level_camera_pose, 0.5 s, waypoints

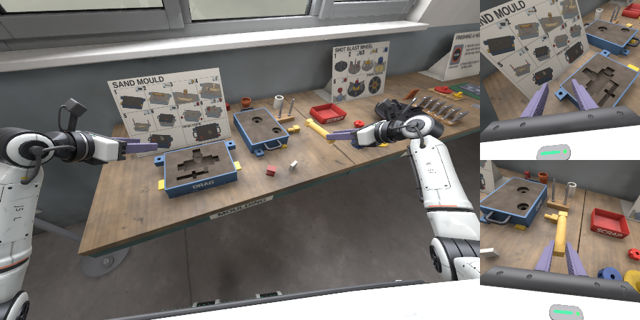R 383 425 512, -34 65 68, 89 -1 46, 29. L -314 360 387, 25 65 72, 95 0 -33, 60. Base. Head -6 48. Camera 513, 0 75 66, 100 0 0
R596606378466565568589499546029 L422590347525565572595500467060 B500500500 E500500

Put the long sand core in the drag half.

R546601368434564538550500587021
